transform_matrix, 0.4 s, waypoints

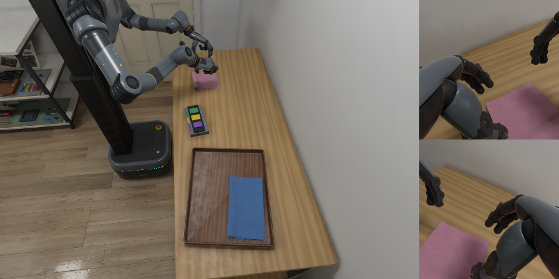R 518 -72 123, 2 37 -93, 100 5 4, 63, tips 17 7 123, 27 87 124, 6 87 124, -13 40 67. L 513 56 123, 1 -38 -93, -100 5 -3, 64, tips 17 -6 124, 27 -87 125, 6 -87 124, -13 -40 67. Base. Camera 437 -1127 953, 6 58 -81, 99 -11 -1
right matrix: -0.058 0.998 0.015 0.518 0.928 0.048 0.370 -0.072 0.369 0.036 -0.929 0.123; gripper: 0.063; thumb: 0.017 0.007 0.123; index: 0.027 0.087 0.124; middle: 0.006 0.087 0.124; ring: -0.013 0.040 0.067
left matrix: -0.061 -0.998 0.012 0.513 -0.925 0.052 -0.377 0.056 0.376 -0.034 -0.926 0.123; gripper: 0.064; thumb: 0.017 -0.006 0.124; index: 0.027 -0.087 0.125; middle: 0.006 -0.087 0.124; ring: -0.013 -0.040 0.067
base: 0.000 0.000 0.000

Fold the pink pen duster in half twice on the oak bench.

right matrix: -0.008 0.994 -0.107 0.487 0.927 0.048 0.373 -0.064 0.376 -0.096 -0.922 0.082; gripper: 0.064
left matrix: -0.012 -0.994 -0.106 0.483 -0.925 0.052 -0.375 0.039 0.379 0.094 -0.921 0.082; gripper: 0.065; thumb: 0.017 -0.006 0.123; index: 0.027 -0.087 0.124; middle: 0.006 -0.088 0.124
